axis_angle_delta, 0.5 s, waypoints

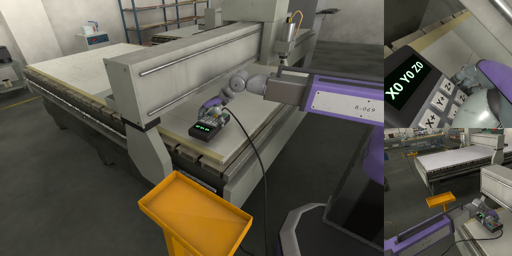R 184 -675 63, 0 0 -100, 12 -99 0, 93, tips 16 -8 123, 21 106 117, 4 105 123, -12 106 119, -28 99 100. Camera 810 -229 548, -62 -56 -56, -64 77 -6

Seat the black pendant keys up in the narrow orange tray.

position: 4.2 2.3 4.0; rotation: 0.01 -0.02 1.00 12.5; gripper: 8.4; thumb: -0.7 3.5 -0.2; index: 0.0 -1.6 0.3; middle: 0.2 -2.0 0.1; ring: 0.1 -1.2 0.3; little: 0.0 0.0 0.0
